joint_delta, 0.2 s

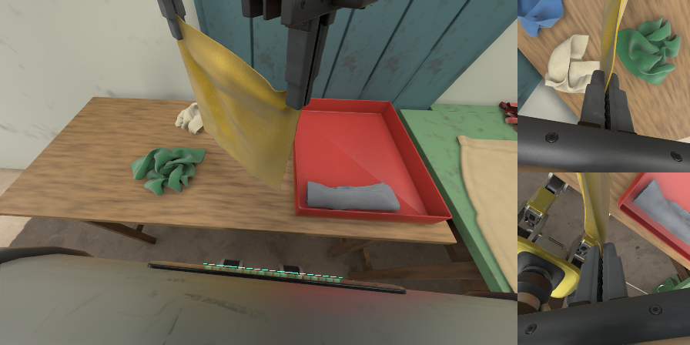R joints 120 19 -83 106 128 -100 42, 292 -24 1149, -10 -4 -99, 76 -65 -4, 2. L joints 116 36 -91 87 109 -105 -78, 462 175 1149, 3 1 -100, -76 65 -2, 2. Torso joints 410. Base. Head 5 58. Camera 109 6 1269, 53 5 -85, 9 -100 0

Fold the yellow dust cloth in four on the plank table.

R513466489486521520588502 L488477507468482499414498 B500500500
